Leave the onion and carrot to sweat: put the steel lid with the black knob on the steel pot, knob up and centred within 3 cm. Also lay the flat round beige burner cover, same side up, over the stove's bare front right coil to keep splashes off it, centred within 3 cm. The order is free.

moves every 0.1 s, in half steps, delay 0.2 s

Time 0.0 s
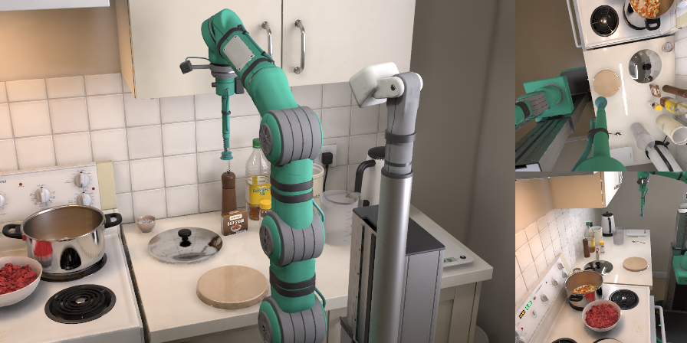C522 R480637616500600500471500596040e514595532

hold
R500508500
R499524502
R500546507
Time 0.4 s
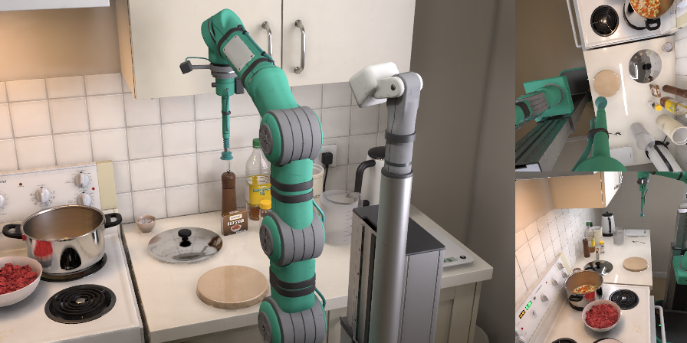C522 R480637616500600500471500596040e514595532

R501570510
R500588512
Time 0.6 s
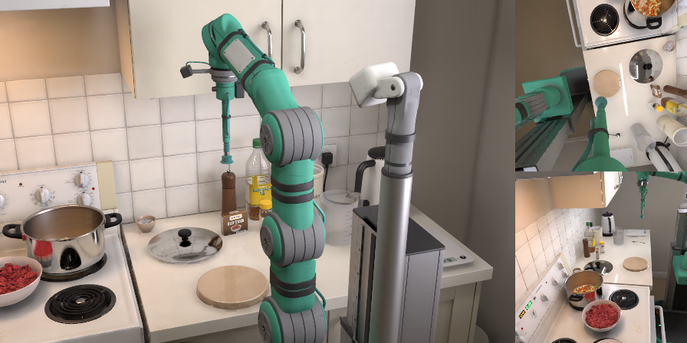C522 R480643616500600500471500596040e515594531

R502596513
R504598514
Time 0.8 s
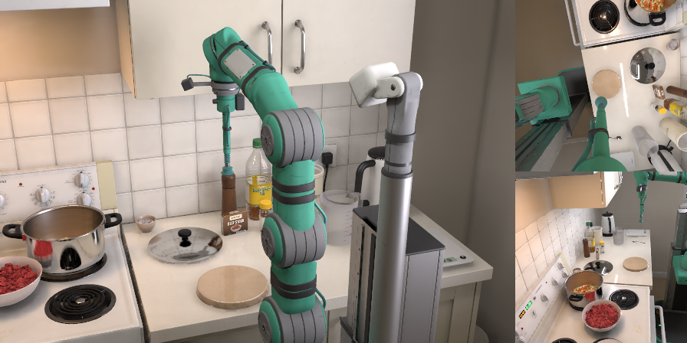C522 R480653618500600500471500596040e515595530

R503598515
R501600514
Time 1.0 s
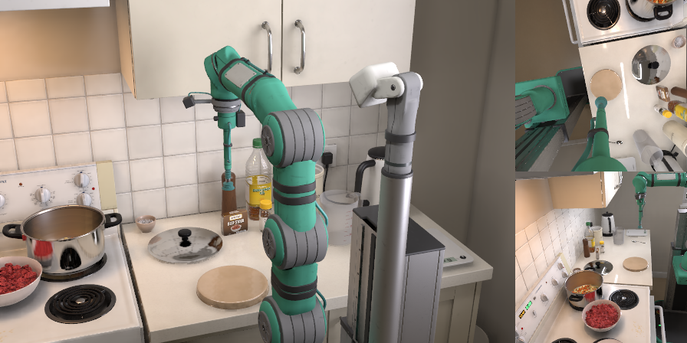C522 R481661619500600499471501596040e515595530

R500600512
R500598512
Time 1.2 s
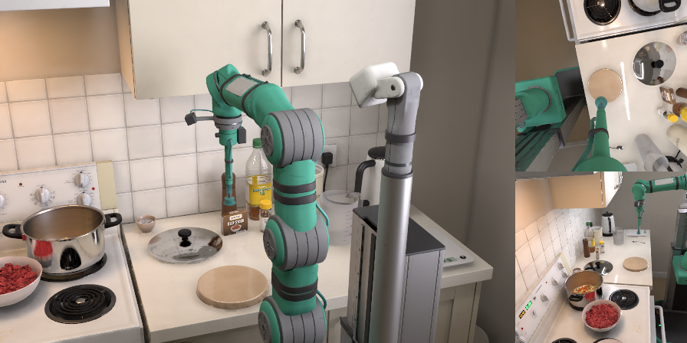C522 R481673621500600499471501596040e515595531

R502598513
R502600513
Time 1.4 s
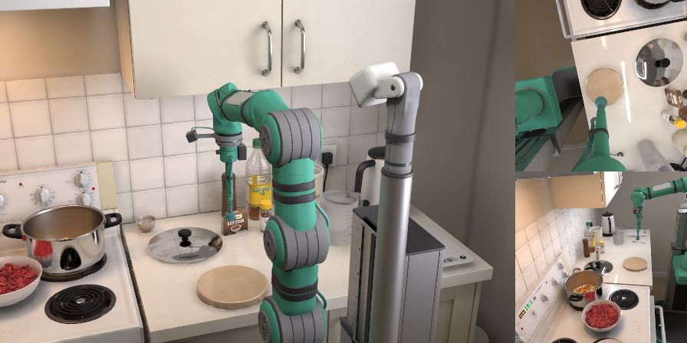C522 R481684622500600499471501596040e514595533

R502600513
R501596510
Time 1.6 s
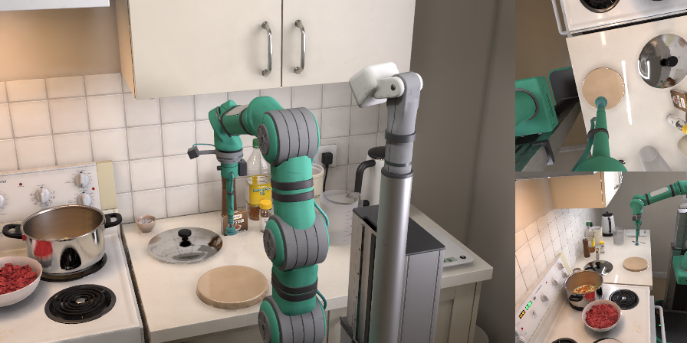C522 R481696624500600499471501596040e513596535

R501590510
R500572507
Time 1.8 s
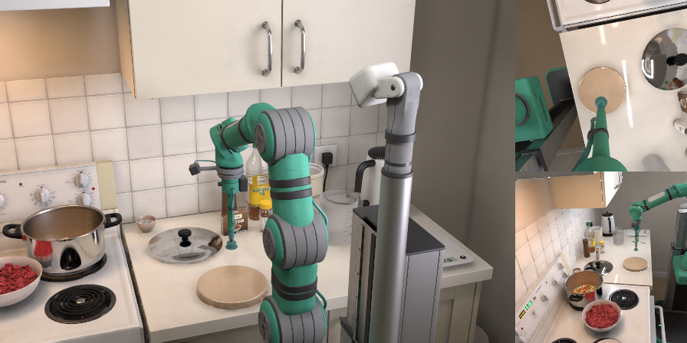C522 R482707625500600499471501596040e512597539

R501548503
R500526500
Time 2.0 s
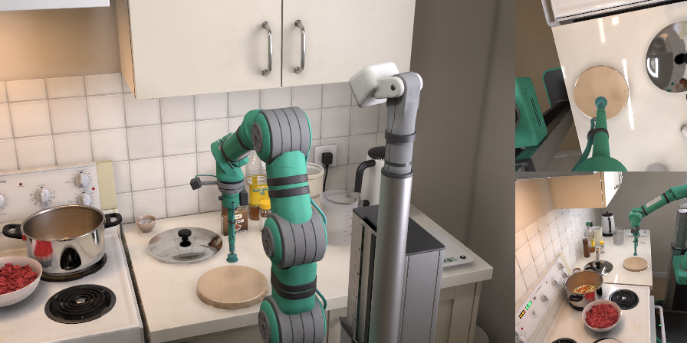C522 R482717626500600499471501596040e510598544

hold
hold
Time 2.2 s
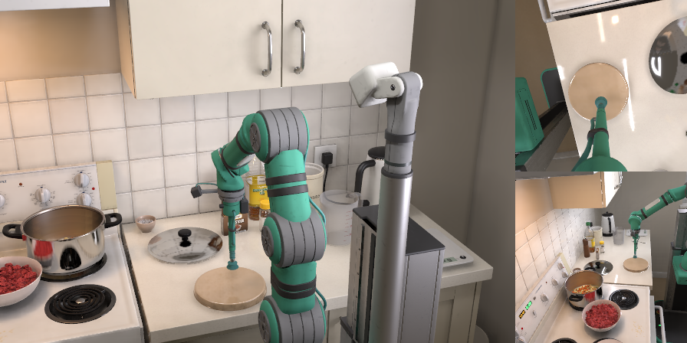C522 R482722626500600499471501596040e509599547

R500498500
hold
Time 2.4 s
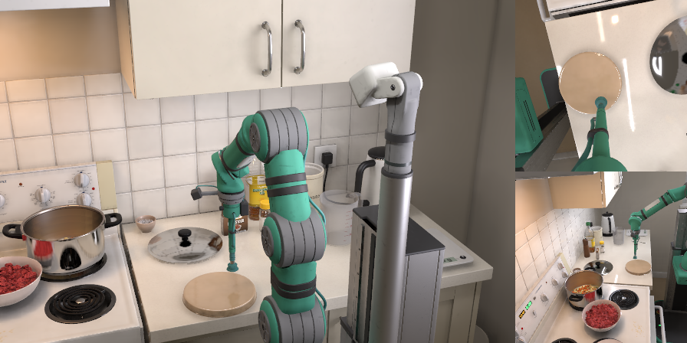C522 R482722626500600500471500596040e509599547

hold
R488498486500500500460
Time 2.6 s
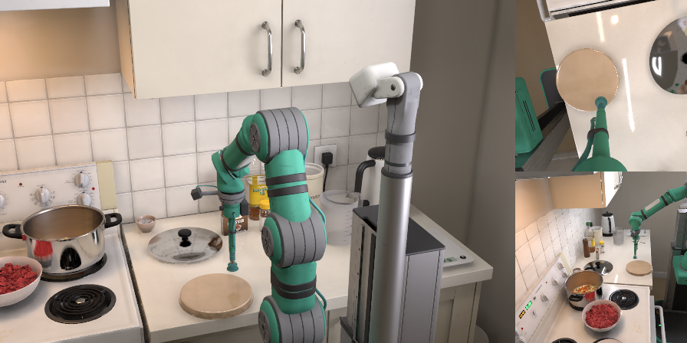C522 R482722627500600500471500596040e509599547

R476498474
R467500465
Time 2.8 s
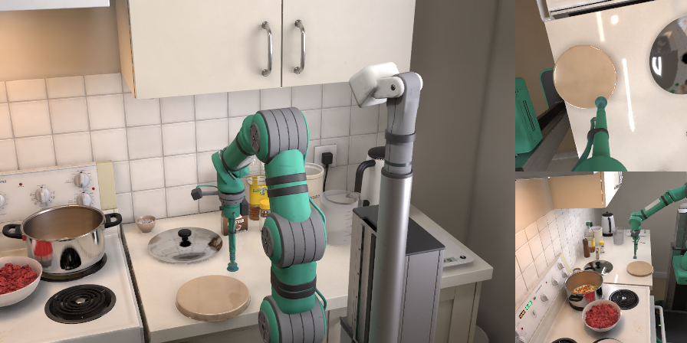C522 R482722626500600500471500596040e509599547

R465504461
R467506465
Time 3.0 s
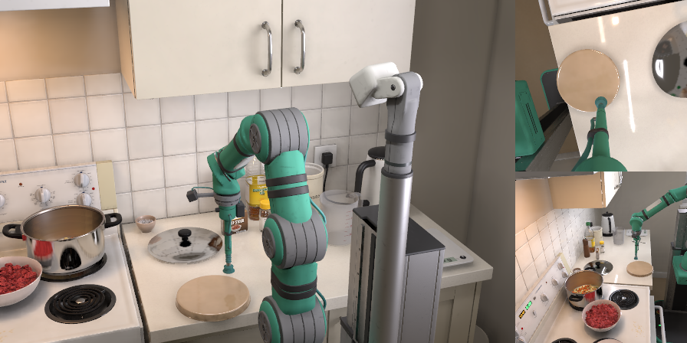C522 R477722622500600500471500596040e509599544

R471512471
R476516477
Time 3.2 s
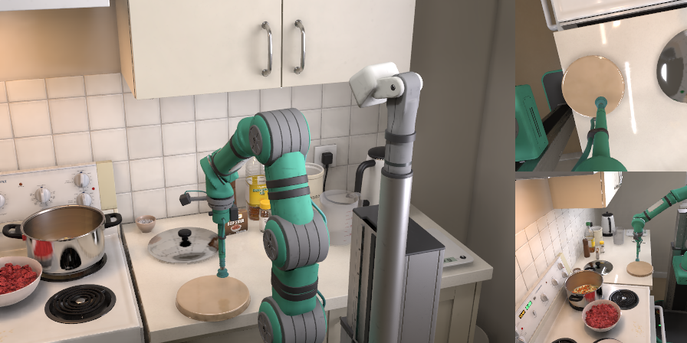C522 R474723619500600500471500596000e509598543

R483522481
R488528488
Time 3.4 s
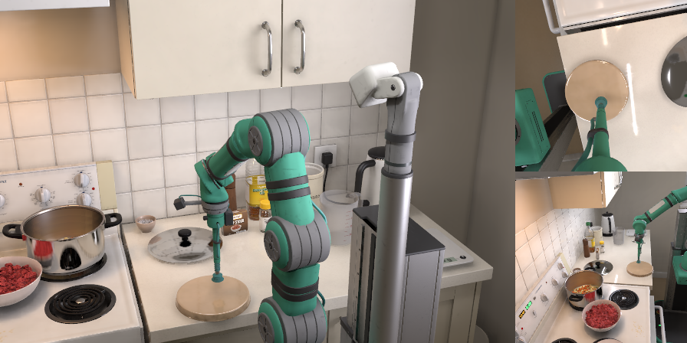C522 R471724616500600500471500596000e509598542

R491532492
R496528495
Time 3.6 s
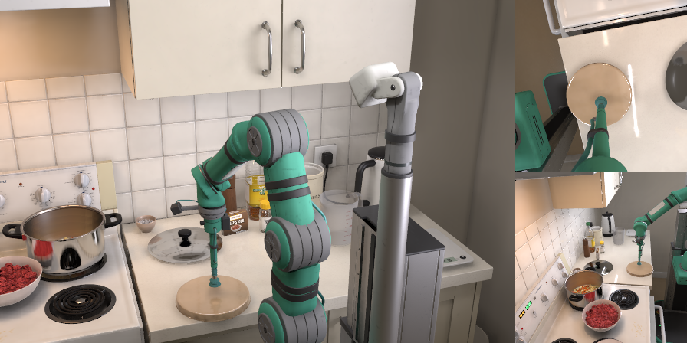C522 R470727614500600500471500596000e508599542

R499520497
R500510500
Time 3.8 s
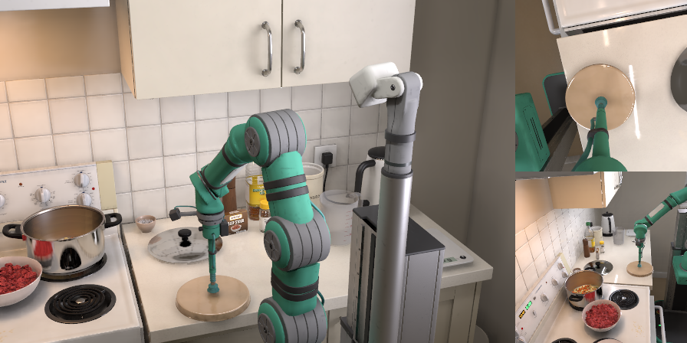C522 R469731613500600500471500596000e507599544

hold
hold
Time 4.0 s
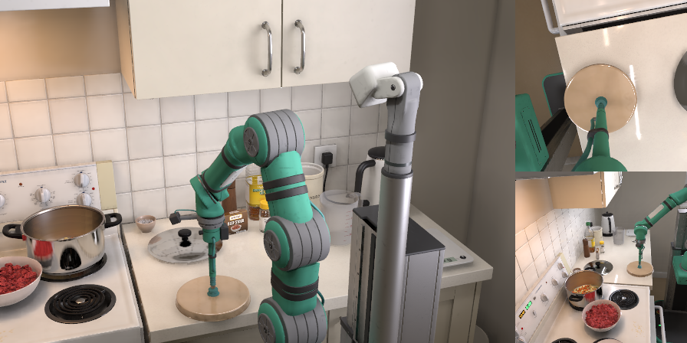C522 R469733613500600500471500596000e507600545

R495488501
R486474501
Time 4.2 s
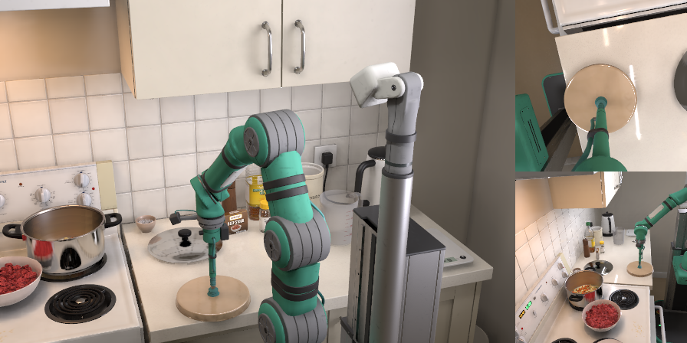C522 R469733613500600500471500596000e507600545

R467464501
R446462501
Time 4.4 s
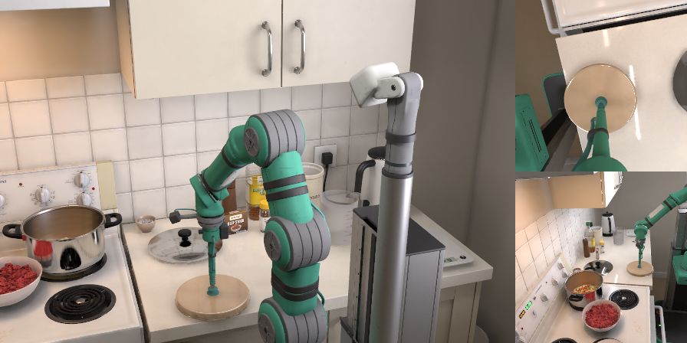C522 R468730613500600500471500596000e507599544

R424466499
R409470497
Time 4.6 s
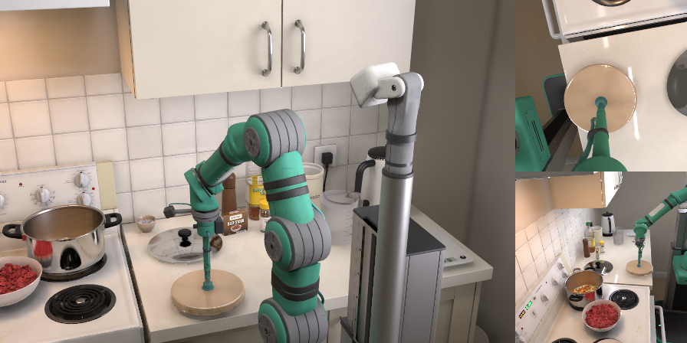C522 R464727613500600500471500596000e507599543

R399474498
R393478497
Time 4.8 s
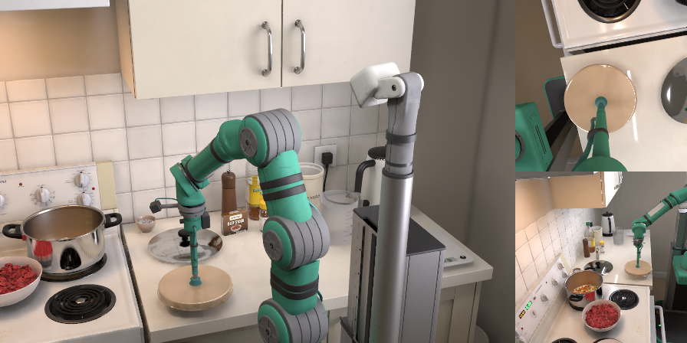C522 R452723613501600500471500596000e502600545

R390484498
R390488498
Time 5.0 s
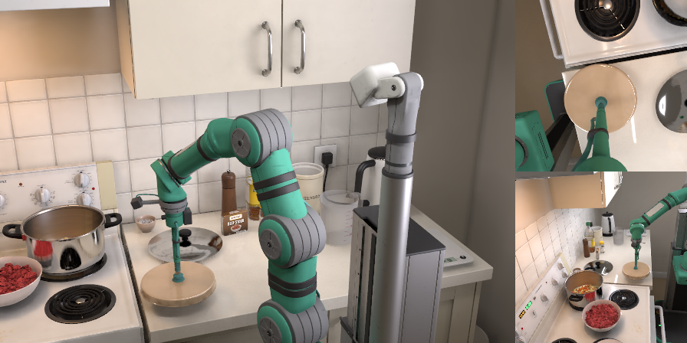C522 R444721612501600500471500596000e500600547

R391492496
R391494496
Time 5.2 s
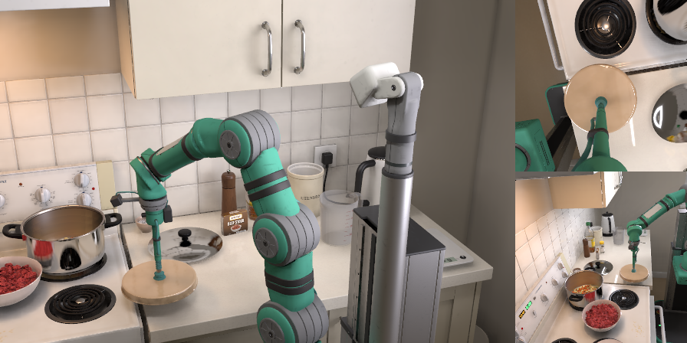C522 R431719612501600500471500596000e494602550

R390494498
R391494501
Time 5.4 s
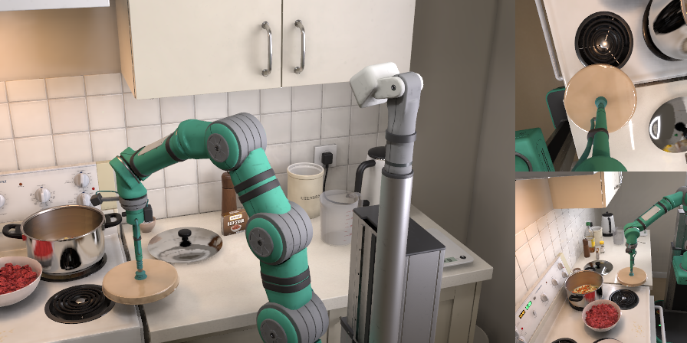C522 R419718611501600500471500596000e487604553

R392500502
R394506503
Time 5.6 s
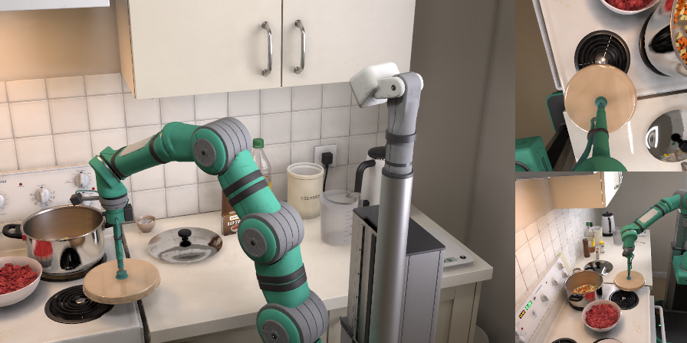C522 R407718611501600500471500596000e480608556

R410514503
R432520502
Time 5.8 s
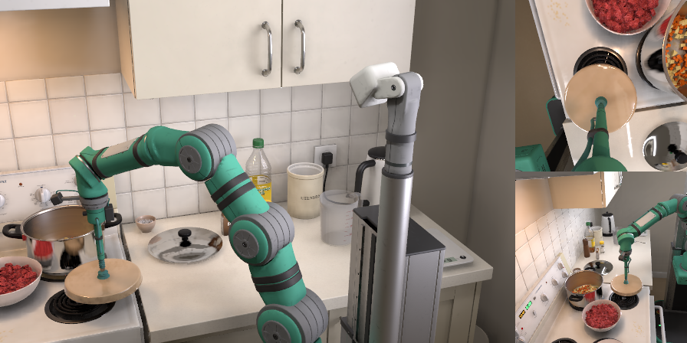C522 R392718611501600500471501596000e468615560

R456524500
R477526500
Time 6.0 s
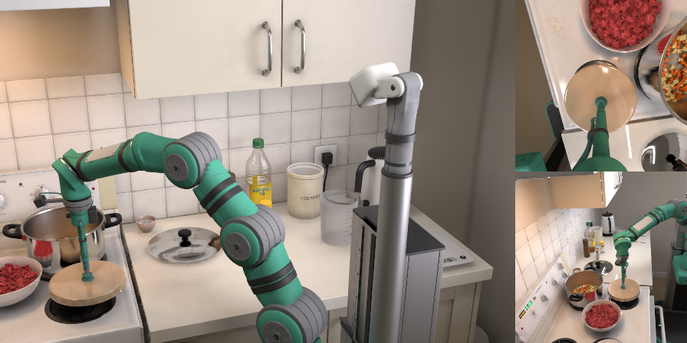C522 R386720611501600500471500596000e464617561

R490516501
hold
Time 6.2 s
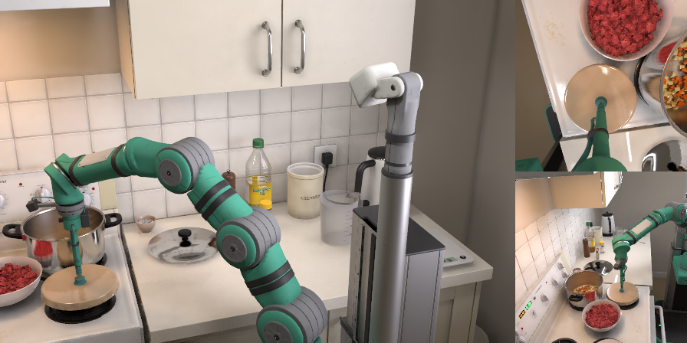C522 R382723611500600500471500596000e461621562

hold
hold
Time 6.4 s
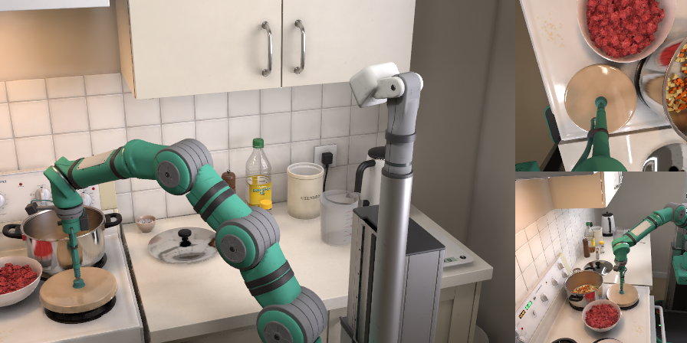C522 R381724611500600500471500596000e460622562

R500506496
R501514491
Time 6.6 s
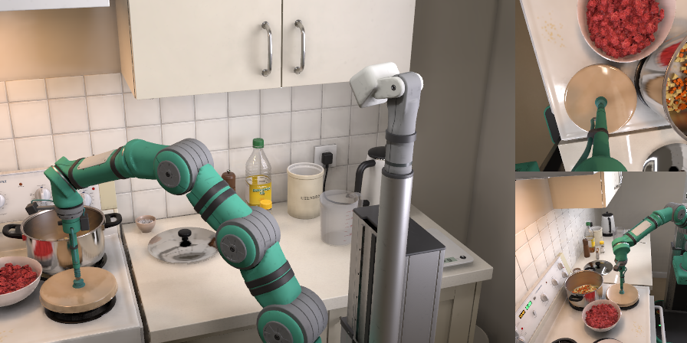C522 R381724611500600500471500596000e460621562

R501522491
R500528496
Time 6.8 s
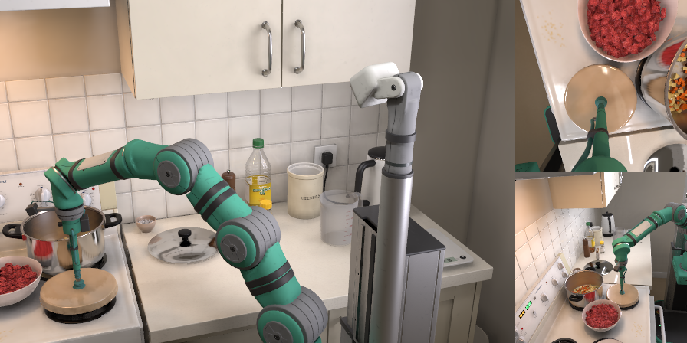C522 R381725610500600500471500596000e460621562

R501528498
R500522500500500500530
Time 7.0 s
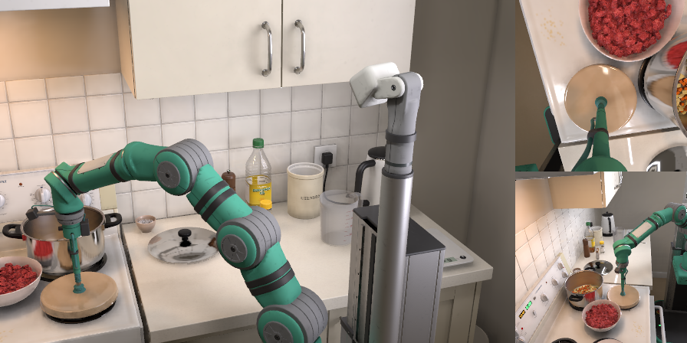C522 R382728609500600500471500596000e460622562

R498510499
hold
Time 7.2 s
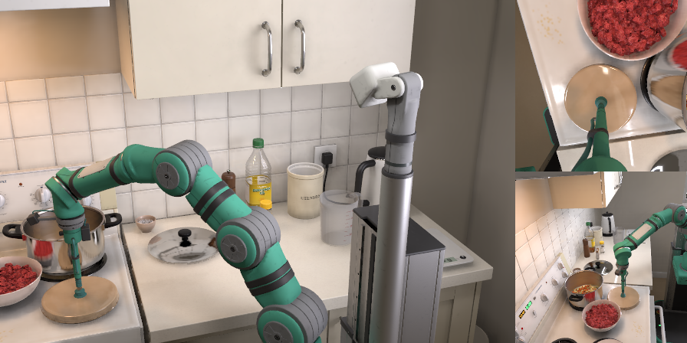C522 R382732609500600500471500596000e459623562

hold
R500502500
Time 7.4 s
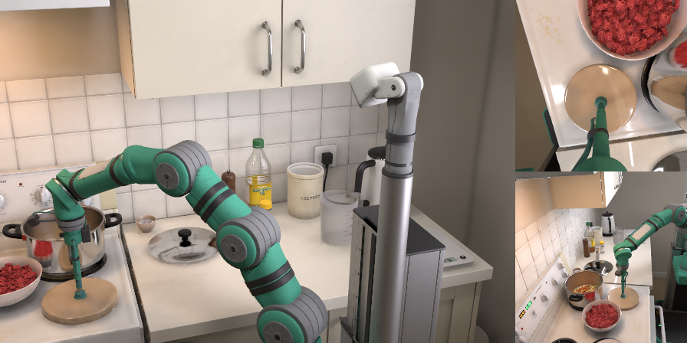C522 R382732609500600500471500596000e459623562

hold
hold
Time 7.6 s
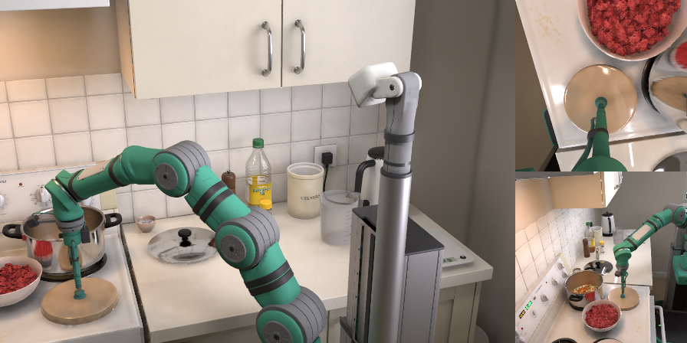C522 R381732609500600500471500596040e459623562

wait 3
R503496499
hold
hold
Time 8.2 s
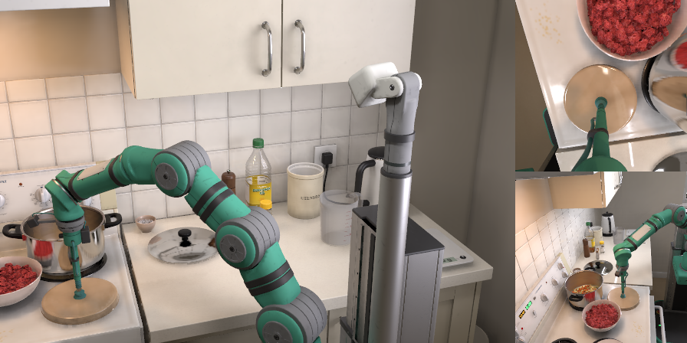C522 R381732609500600500471500596040e459622562

hold
R509484496
R519466495
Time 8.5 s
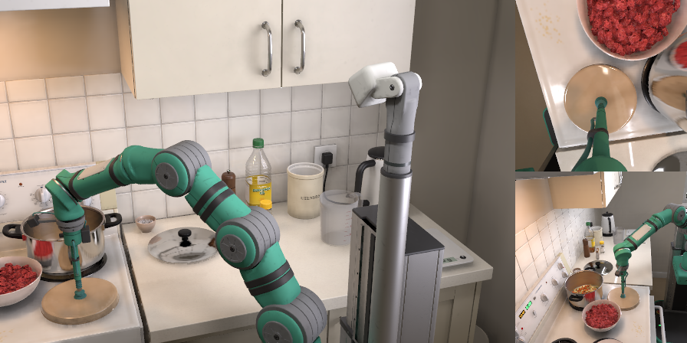C522 R382732609500600500471500596040e459622562

R539454504
R560452517
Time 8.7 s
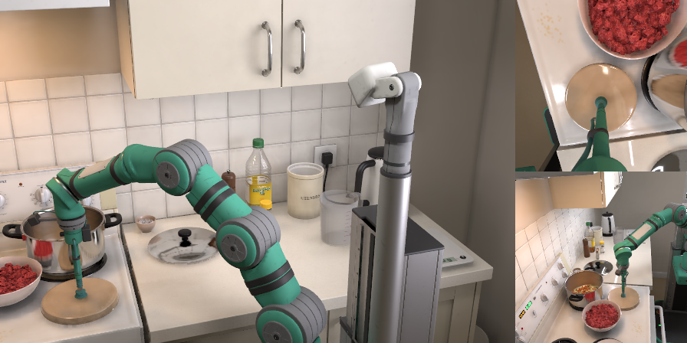C522 R383730609500600500471500596040e460622562

R575458535502500501500
R581468552503500502500
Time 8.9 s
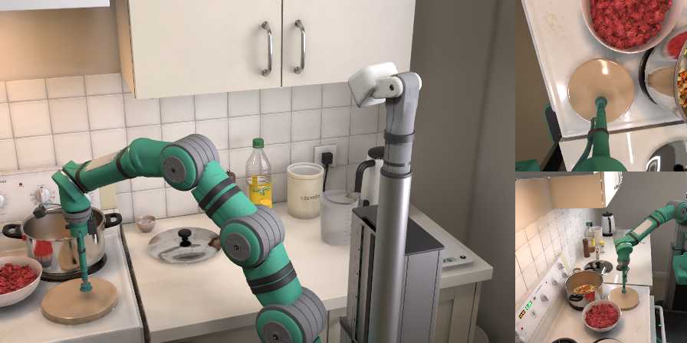C522 R388725610500600500471500596040e464618561

R583478565503500502500
R582482569502500504500
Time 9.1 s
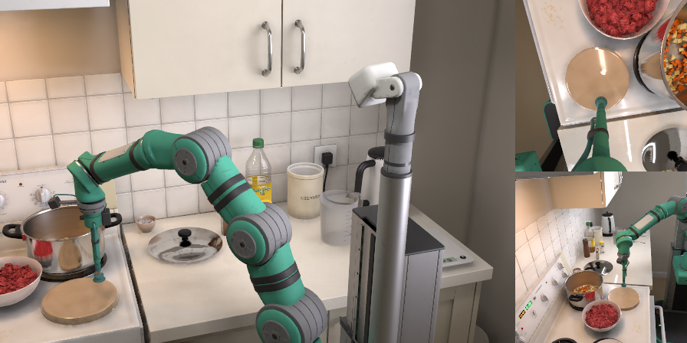C522 R397721615498600501470498596040e470614560

R580486573504500505500
R578488572507500504500
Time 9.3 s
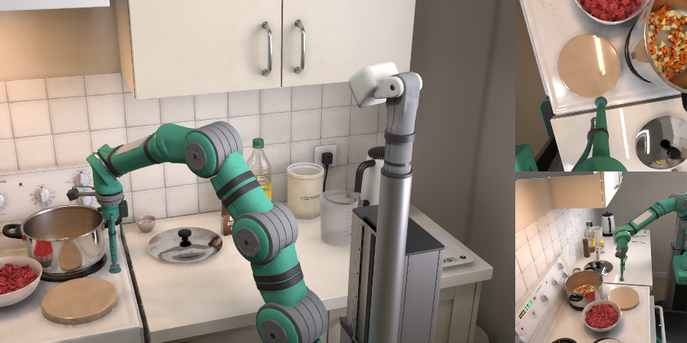C522 R406719622497600502471497596040e476611561

R577488573507500504500
R577488573507500504500
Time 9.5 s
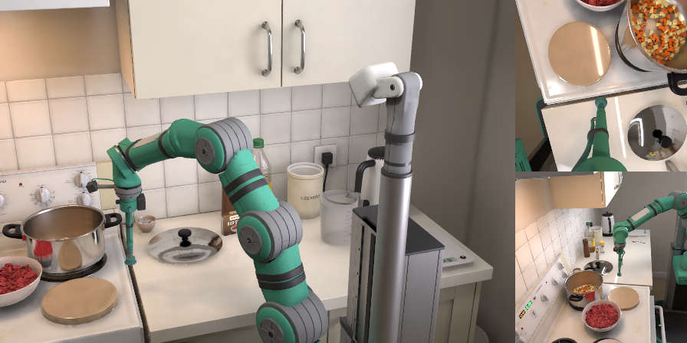C522 R417717633494600504471494595040e483609563

R576488575507500504500
R575490574507500504500
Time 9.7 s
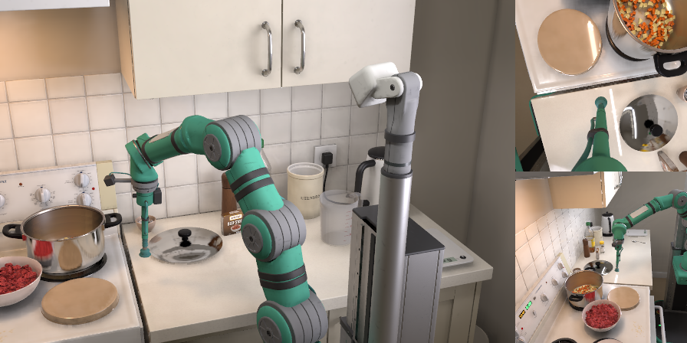C522 R423716639492600506471492595040e485609564

R574490576507500504500
R574490576505500503500
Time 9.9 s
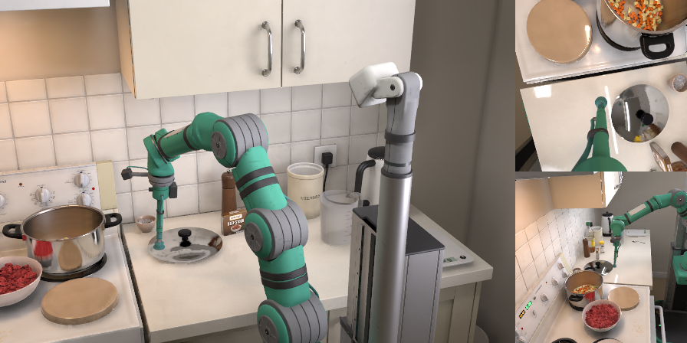C522 R432715648490599508471489595040e489608565

R575494577505500503500
R572498575505502503500
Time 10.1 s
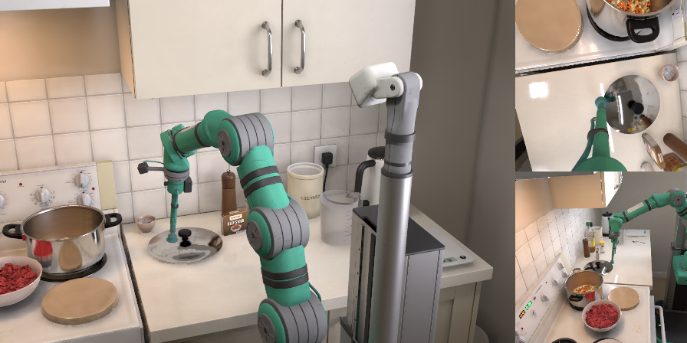C522 R442714659488599510471487595040e494609570

R560504563
R545514550503500502500
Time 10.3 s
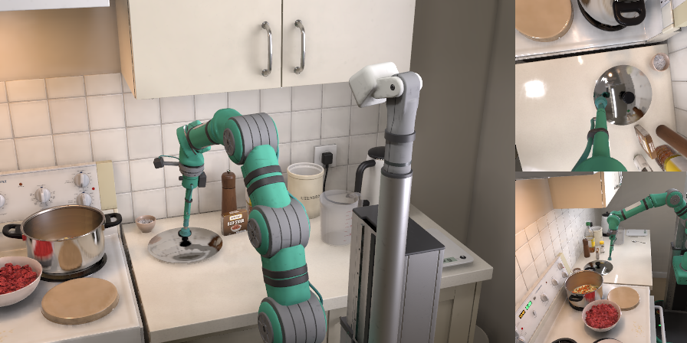C522 R448714665486598511471485595040e495609572

R526522531
R510522518
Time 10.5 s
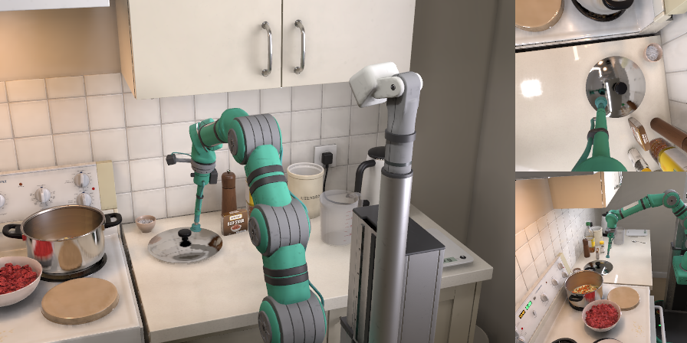C522 R454715672486598512472485595040e497611576

R503514506
R500504500
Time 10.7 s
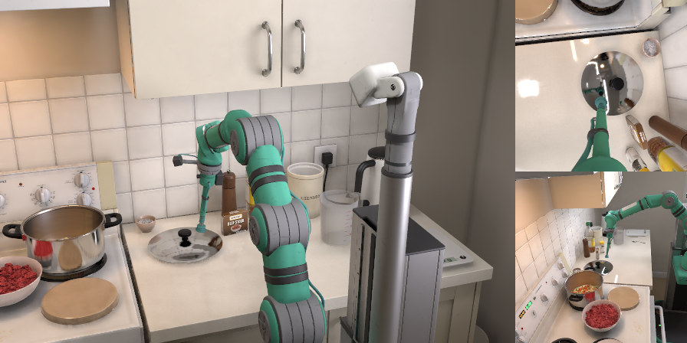C522 R457718675485598512472484595040e498613579

hold
hold
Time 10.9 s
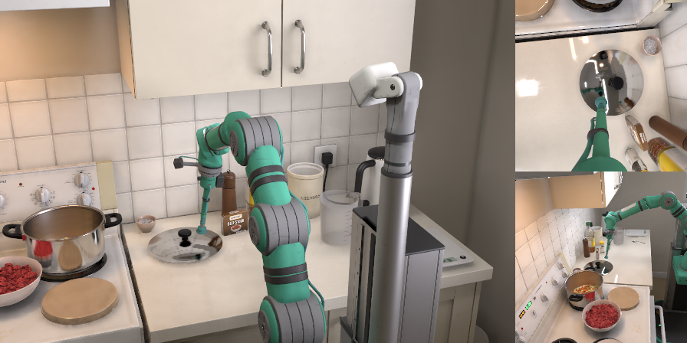C522 R457719676485598513472483595040e498614580

hold
hold
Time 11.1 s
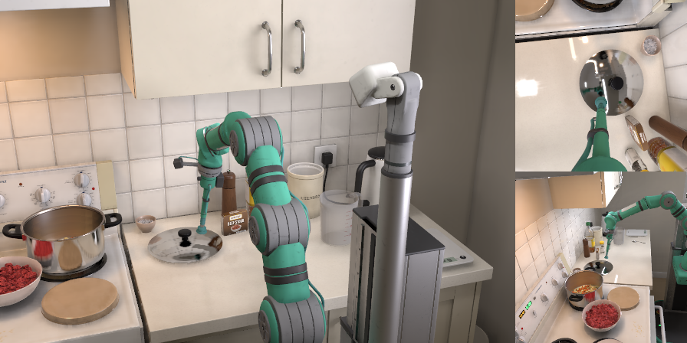C522 R457719676485598513472483594040e498614580

hold
R498498496
hold
R498498499
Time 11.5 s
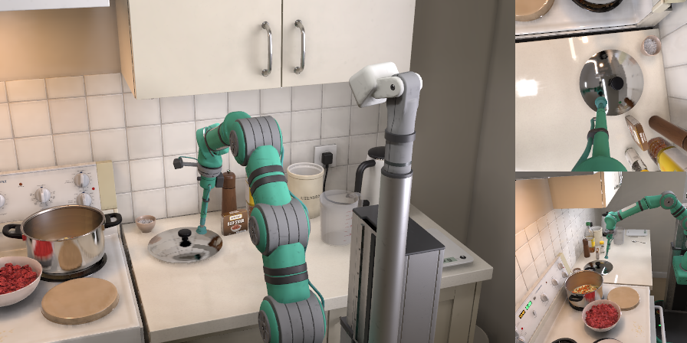C522 R457719676485598513472483594040e498613580

hold
hold
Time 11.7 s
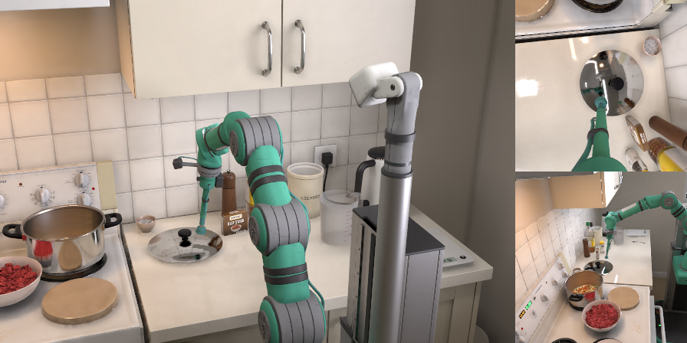C522 R457719676485598513472483594040e498613580

R497514501500500500460
R494534503
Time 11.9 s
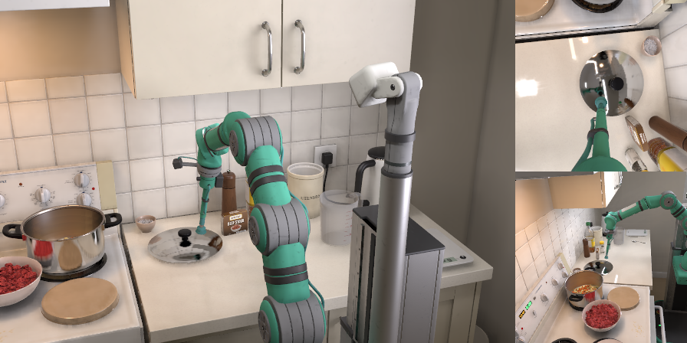C522 R457719676485598513472483594040e498614580

R491550504
R490554506
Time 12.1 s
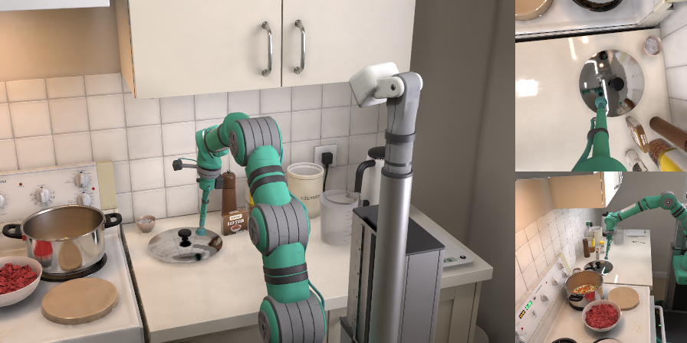C522 R456722676485598513472484594040e498614580

R492544505
R496526502
